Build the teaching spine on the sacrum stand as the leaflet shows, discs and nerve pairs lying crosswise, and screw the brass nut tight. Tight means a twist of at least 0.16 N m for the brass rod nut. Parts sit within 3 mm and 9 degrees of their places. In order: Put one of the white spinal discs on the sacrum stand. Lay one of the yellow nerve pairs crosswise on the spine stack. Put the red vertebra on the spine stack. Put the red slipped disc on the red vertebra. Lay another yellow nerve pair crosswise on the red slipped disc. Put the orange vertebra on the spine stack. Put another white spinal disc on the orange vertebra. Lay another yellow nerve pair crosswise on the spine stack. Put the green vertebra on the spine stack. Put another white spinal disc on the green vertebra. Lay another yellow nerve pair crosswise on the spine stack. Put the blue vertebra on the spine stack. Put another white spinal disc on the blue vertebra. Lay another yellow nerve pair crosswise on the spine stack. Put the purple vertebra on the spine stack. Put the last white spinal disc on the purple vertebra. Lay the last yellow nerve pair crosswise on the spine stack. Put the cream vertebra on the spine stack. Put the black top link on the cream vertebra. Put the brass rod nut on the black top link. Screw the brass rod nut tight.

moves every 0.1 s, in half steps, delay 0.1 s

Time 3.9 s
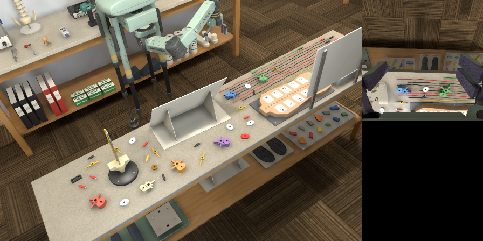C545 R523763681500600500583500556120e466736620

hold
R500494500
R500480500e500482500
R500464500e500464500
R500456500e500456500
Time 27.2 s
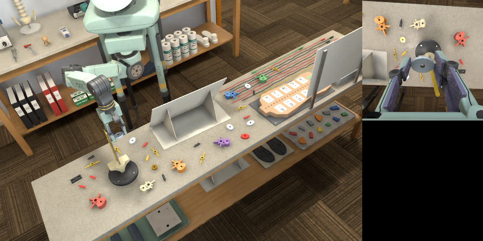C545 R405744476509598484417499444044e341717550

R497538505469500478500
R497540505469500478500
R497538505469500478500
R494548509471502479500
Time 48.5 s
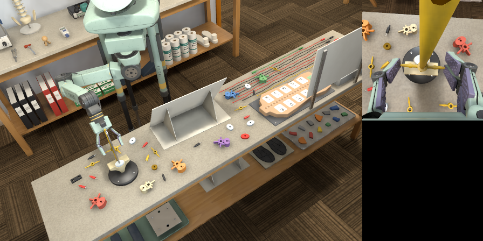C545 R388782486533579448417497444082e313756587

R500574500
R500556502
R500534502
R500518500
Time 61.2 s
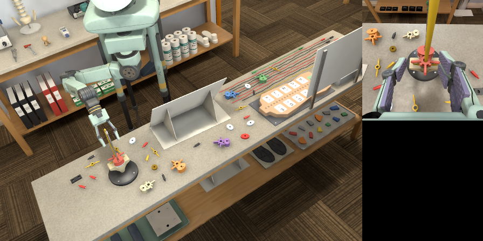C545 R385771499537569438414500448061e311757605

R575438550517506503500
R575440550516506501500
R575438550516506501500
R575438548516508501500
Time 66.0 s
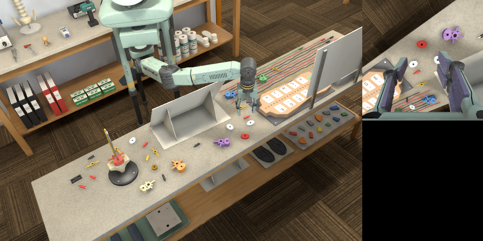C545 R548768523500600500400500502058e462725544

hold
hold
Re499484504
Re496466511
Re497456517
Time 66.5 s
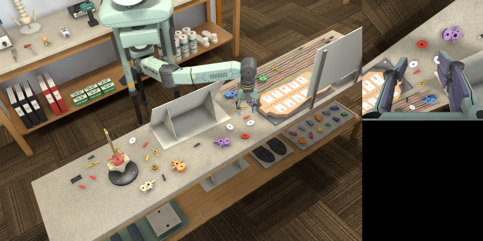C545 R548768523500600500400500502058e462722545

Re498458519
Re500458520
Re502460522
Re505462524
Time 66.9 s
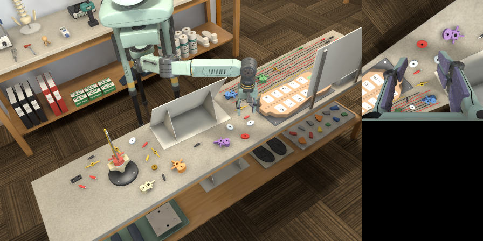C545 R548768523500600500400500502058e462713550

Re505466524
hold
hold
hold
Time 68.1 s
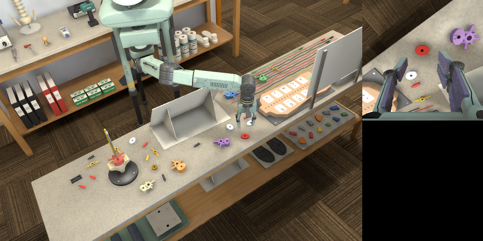C545 R548796524499600500400499503058e461724544

R500552502
R500530500500502500500
R500512500
R500504500
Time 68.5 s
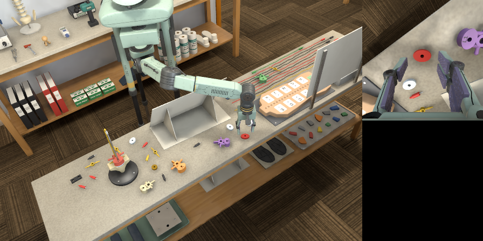C545 R548804524499600500400499504058e462728543

hold
hold
R500516500500498500500
R500534500500496500500
R502548500500496500500
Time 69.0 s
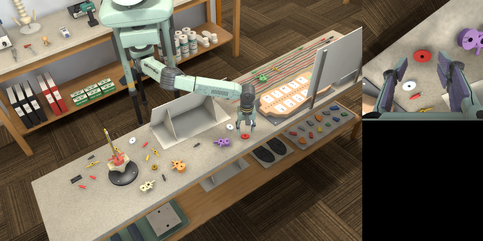C545 R548806524499600500400499503058e462730543

R502548500
R500536500
R500522498
R500510500
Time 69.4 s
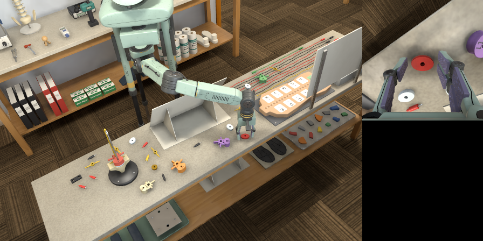C545 R548815524499600500400499502058e463734542

hold
hold
R500498500500500500484
hold
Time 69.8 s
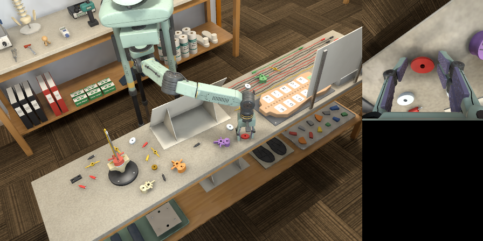C545 R548816524499600500400499502058e463734542

hold
hold
hold
hold
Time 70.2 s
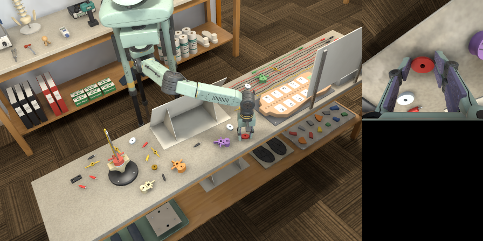C545 R549816524499600500400499502044e463734542

R500500500500500500497
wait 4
R498482500
R493462497500498500500
R476438491500496500500
R452428485500494500500
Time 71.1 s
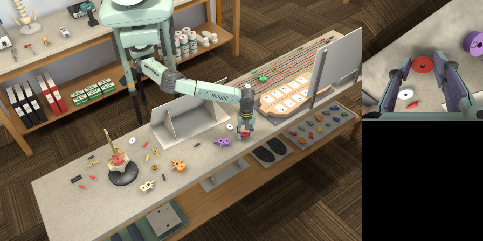C545 R546808523499600500400499500044e460730542

R428432478500492500500
R411446473502492500500e412462477
R404452470502490500500e401482473
R404454470500490500500e401500473
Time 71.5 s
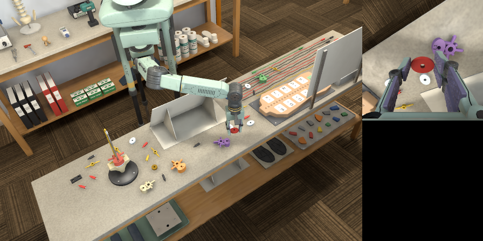C545 R528795518500600499400500494044e441721537

R404454470500490502500e404508479
R402452469502490502500e405508484
R404452470502488502500e413496495
R404454470500488502500e414500499
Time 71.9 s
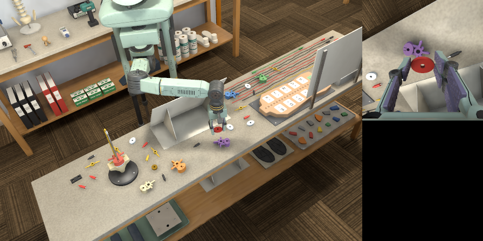C545 R508785512500600500401500486044e420721534

R404454470500490502500e418510500
R404454470502490502500
R406454470502490502500
R406452470500490502500
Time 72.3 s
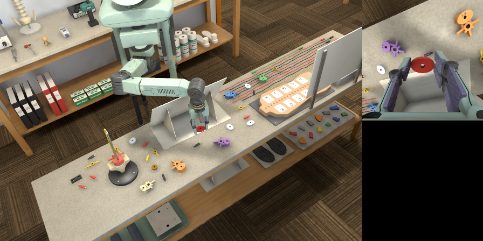C545 R487774506500600500402500478044e402721536

R404452470500490500500
R404454470500490500500
R402452471500490502500
R405452472500490502500
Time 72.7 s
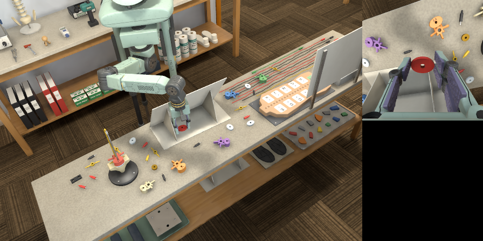C545 R466764500500600499404500471044e387718542

R404452470500490502500
R406454470500490502500
R404452468500490500500
R404452470500488500500
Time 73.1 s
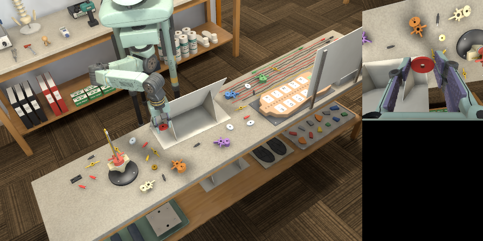C545 R445753493500600500407500464044e377715549

R405454472500488502500
R406454470500490502500
R406454470500490502500e482482524
R405452472500490502500
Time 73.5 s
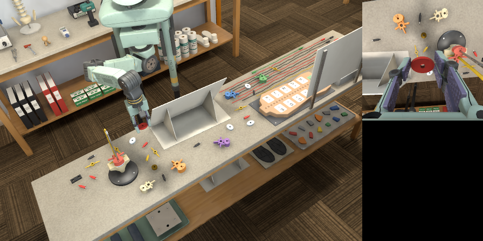C545 R424743487500600500410500456044e371713554

R405452472500490500500
R406456470498490500500
R408466470498492502500
R413478473500494502500
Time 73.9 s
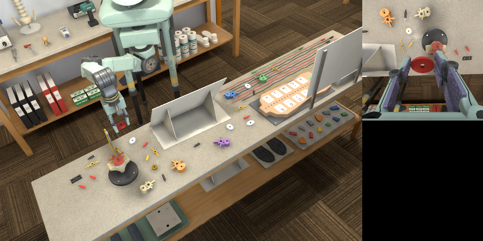C545 R404734481500600500414500450044e370710556

R430496477
R450510484
R474514491498500502500
R491512498
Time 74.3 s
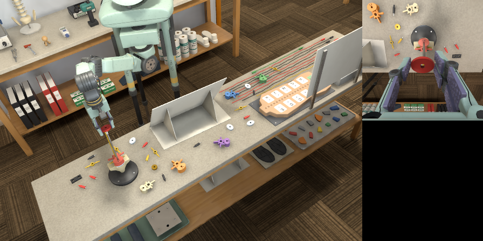C545 R392734478500600500414500448044e369711556

R500510500
R500508500
R500510500
R500510500
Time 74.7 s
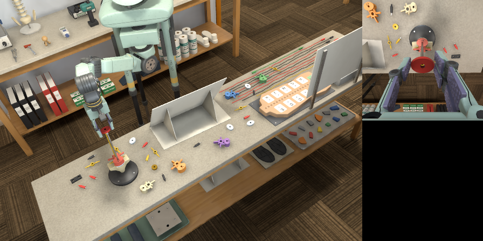C545 R392736478500600500414499448044e368712557

hold
hold
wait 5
R500508498
R498516500498498498500
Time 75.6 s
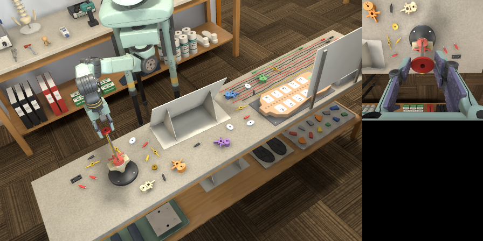C545 R392737478500600500414500448044e367713557

R498522500491498496500
R498524500484500491500
R496530501476500484500
R495534503474500481500
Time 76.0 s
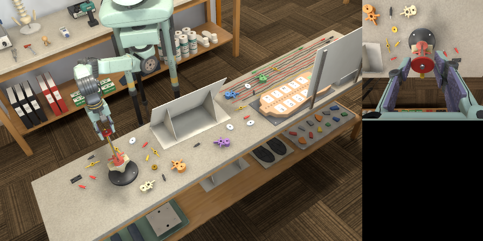C545 R392742478504599491415499448044e358717563

R495536503472500481500
R495536503472500481500
R495536503472502481500
R495536503471500479500
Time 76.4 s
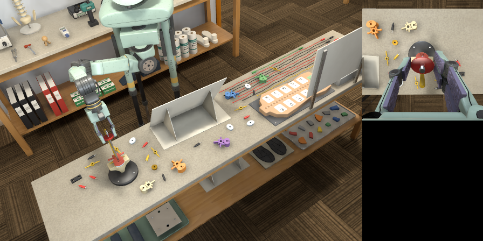C545 R392749479517594470415499448044e345728574

R495538503469500480500
R495538503469500480500
R495540503470500482500
R495540503472500481500
